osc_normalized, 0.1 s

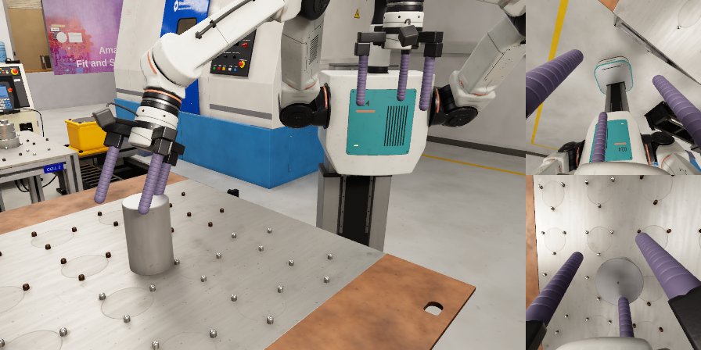R 671 -569 125, 44 -24 -87, -4 -97 25, 90. L 504 -101 267, 0 0 -100, 0 -100 0, 116. Camera 1267 -376 378, -95 3 -32, 3 100 0

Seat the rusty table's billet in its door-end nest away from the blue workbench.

[0.000, 0.001, 0.000, -0.012, 0.005, 0.001, -1.00, 0.000, 0.000, 0.000, 0.000, 0.000, 0.000, -1.00]
